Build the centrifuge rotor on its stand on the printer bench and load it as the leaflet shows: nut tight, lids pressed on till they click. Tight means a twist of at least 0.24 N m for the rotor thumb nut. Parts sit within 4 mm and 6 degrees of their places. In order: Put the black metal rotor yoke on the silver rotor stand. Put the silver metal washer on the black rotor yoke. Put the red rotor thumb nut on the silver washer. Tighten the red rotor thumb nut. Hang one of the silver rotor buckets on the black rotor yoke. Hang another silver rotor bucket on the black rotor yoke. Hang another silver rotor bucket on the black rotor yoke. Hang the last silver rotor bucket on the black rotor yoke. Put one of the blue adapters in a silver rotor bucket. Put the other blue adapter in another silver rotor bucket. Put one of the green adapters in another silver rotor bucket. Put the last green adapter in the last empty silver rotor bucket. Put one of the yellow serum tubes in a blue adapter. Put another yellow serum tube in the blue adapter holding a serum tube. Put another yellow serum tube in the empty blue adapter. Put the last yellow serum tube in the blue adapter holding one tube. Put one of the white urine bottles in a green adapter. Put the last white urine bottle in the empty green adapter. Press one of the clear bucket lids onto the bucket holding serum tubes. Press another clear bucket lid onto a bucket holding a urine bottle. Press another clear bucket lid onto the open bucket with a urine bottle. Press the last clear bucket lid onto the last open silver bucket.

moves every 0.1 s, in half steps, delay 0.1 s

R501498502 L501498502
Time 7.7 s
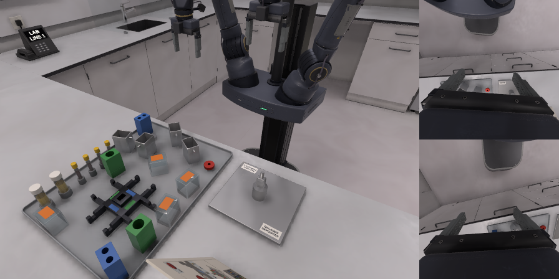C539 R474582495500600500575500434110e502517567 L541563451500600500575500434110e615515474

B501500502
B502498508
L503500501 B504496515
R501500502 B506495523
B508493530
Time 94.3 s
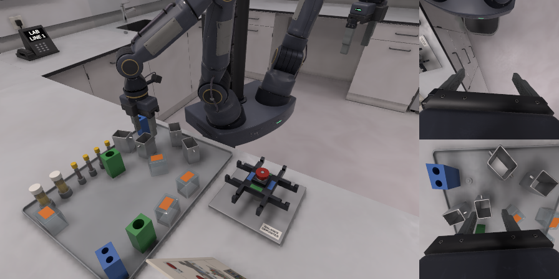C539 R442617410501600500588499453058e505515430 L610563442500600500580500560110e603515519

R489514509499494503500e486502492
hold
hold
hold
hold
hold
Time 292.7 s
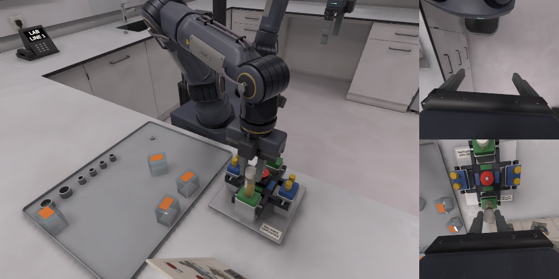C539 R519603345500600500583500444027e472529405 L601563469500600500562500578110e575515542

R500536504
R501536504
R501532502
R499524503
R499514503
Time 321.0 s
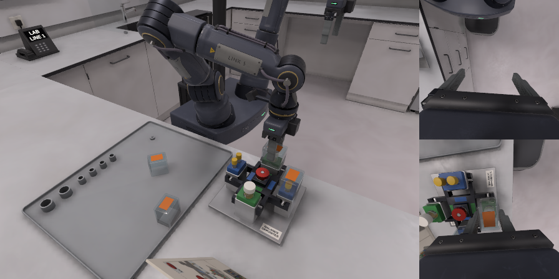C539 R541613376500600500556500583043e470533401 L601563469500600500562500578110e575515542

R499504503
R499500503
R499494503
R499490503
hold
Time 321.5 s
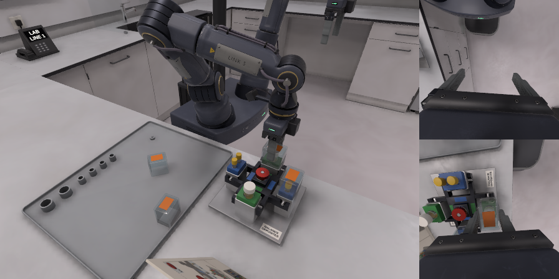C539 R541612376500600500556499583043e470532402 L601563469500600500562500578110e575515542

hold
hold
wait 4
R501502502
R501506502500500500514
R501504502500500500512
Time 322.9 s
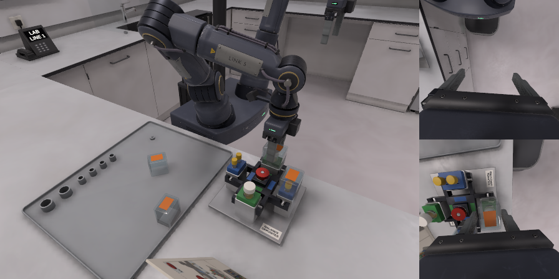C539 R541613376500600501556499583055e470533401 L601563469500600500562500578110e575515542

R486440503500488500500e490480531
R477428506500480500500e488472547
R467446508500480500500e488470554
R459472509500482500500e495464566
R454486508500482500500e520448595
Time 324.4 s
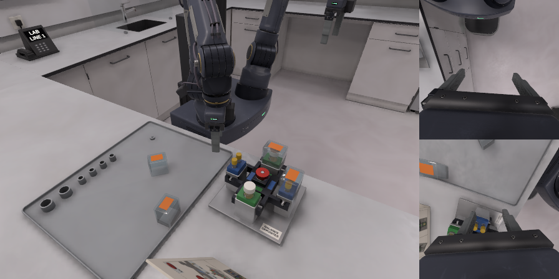C539 R496609383501600500508500600060e488512451 L601563469500600500562500578110e575515542

R401530515501476502500
R399532516500476500500
R399534516500476500500
R399534516499474503500
R406532516499476503500
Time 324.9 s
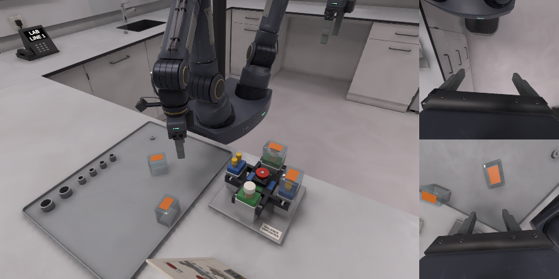C539 R472617386501600500488500599060e486512449 L601563469500600500562500578110e575515542

R418528515501480502500
R438520510501486502500
R455514506501490502500
R476506505501494502500
hold
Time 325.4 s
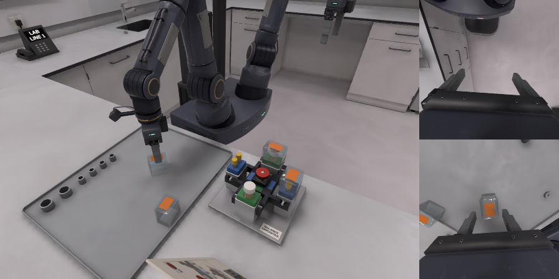C539 R455623389500600501474499597060e482513442 L601563469500600500562500578110e575515542

hold
hold
hold
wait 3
R500512500
R500526500499498498500
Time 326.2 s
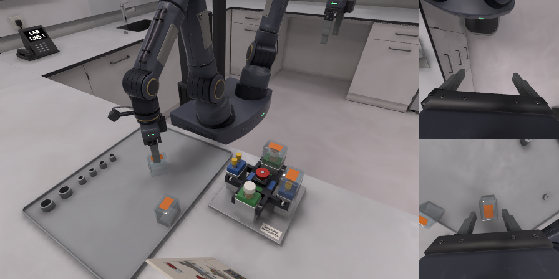C539 R454624389500600501473499596060e482513441 L601563469500600500562500578110e575515542

R501534502
R501534502498500501500
R501528502
R500518500
R498508501
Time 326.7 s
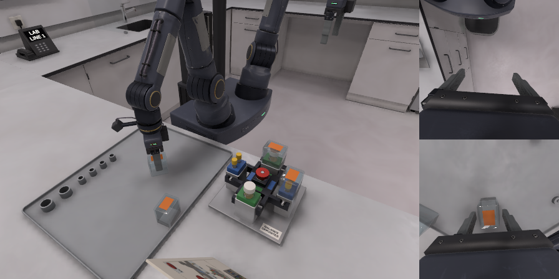C539 R454632389500600500473500596060e478515435 L601563469500600500562500578110e575515542

R499502503
hold
R501498502500500500460
R501498502500500500460
R500498500500500500460
hold
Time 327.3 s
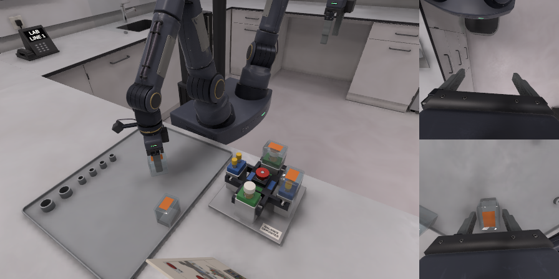C539 R454633389500600500473500596053e478515435 L601563469500600500562500578110e575515542

R499500503500500500460
R499500503500500500490
R499496503500500500490
R499480503500500500490
R501458502
R500434500500504500500e532488539
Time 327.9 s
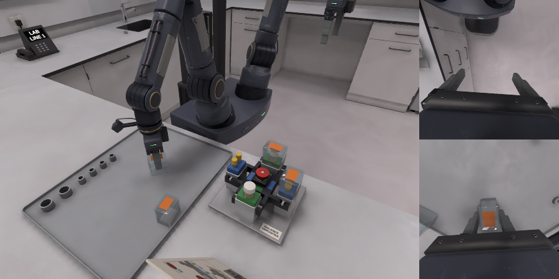C539 R454631389500600500473500596043e479515436 L601563469500600500562500578110e575515542

R500422500500508500500e537490542
R504434499501510502500
R506454498503508501500
R504474499502506499500
hold
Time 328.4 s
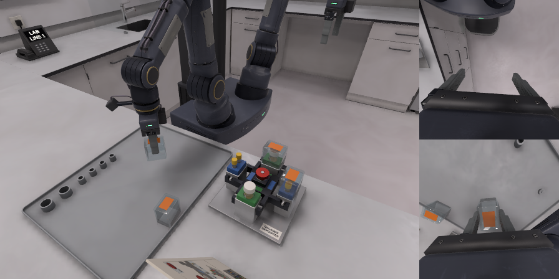C539 R455614388499600501479499598043e486512446 L601563469500600500562500578110e575515542

hold
R499500503
hold
hold
R508482497501504502500
R517462489501512502500
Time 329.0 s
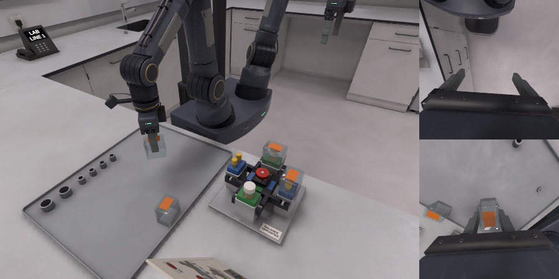C539 R455613388499600501481499598043e486512446 L601563469500600500562500578110e575515542

R538448475501520502500
R558446461501526502500
R576456451501526504500
R582472446501524504500e490502478
R589480441501524502500
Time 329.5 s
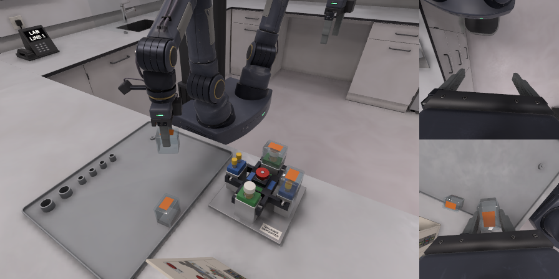C539 R470601379496600503500497600043e487512449 L601563469500600500562500578110e575515542

R591484441501524502500
R590484443499524503500
R588484444499524503500
R588484444499524503500
R589484441499524503500
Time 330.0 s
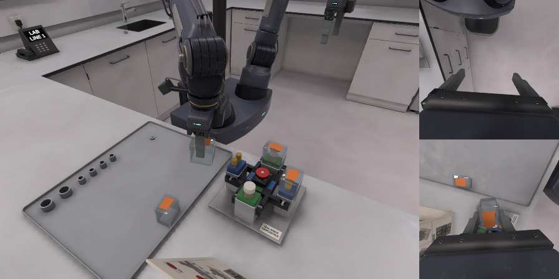C539 R497596361494600504525497597043e475517430 L601563469500600500562500578110e575515542

R590484439499526503500
R586486445501524502500
R576498453499524503500e504554402
R565514461499524503500
R538540475499522503500
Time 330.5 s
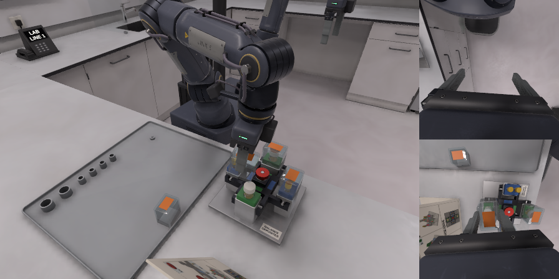C539 R519595346492599506546498589043e472531402 L601563469500600500563500578110e575515542

R517556489499518503500
R506552500499512503500
R503534501498508501500
R499516503
R499504503500502500500
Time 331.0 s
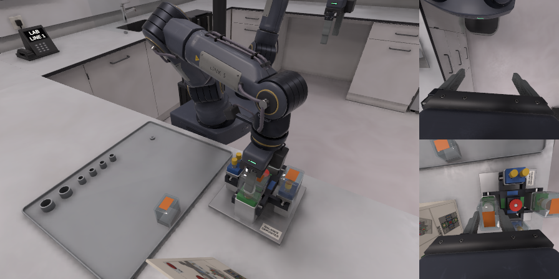C539 R521607344491599507556500583043e474535397 L601563469500600500562500578110e575515542

hold
hold
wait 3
R499502503
R497508503
R496510501
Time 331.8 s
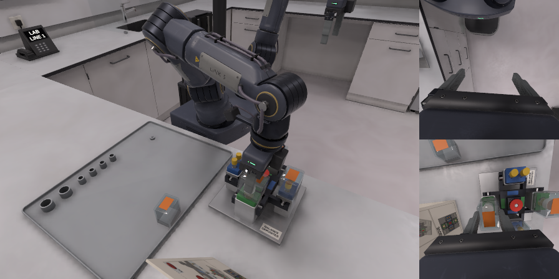C539 R521608344491599507556500583043e474535396 L601563469500600500562500578110e575515542

R499510503
R497508503
R494506507499498498500
R494506507496500495500
R496506506493500492500
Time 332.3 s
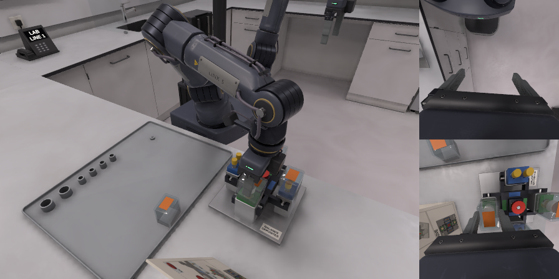C539 R520610344492599506556499583043e472535397 L601563469500600500562500578110e575515542

R497508503491500488500
R498508505491500488500
R500508504495500491500
R499508503
R500508500
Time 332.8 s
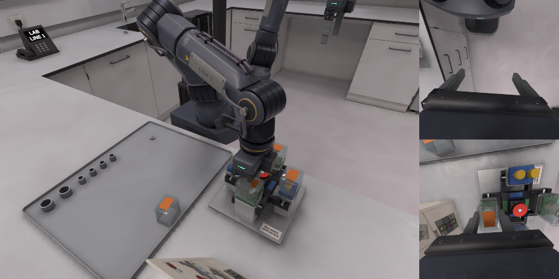C539 R520613345500600500556500583043e470532401 L601563469500600500562500578110e575515542

R498510501
hold
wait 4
R499504503
R499500503
R498494501
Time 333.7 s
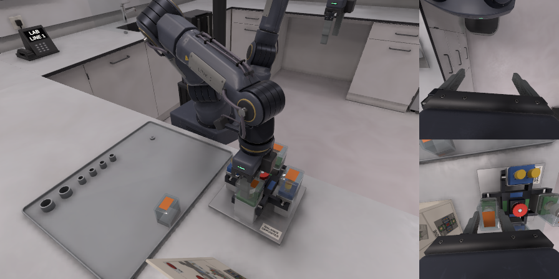C539 R520613345500600500556500583043e470532401 L601563469500600500562500578110e575515542

R498490501
hold
hold
hold
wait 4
R501500502
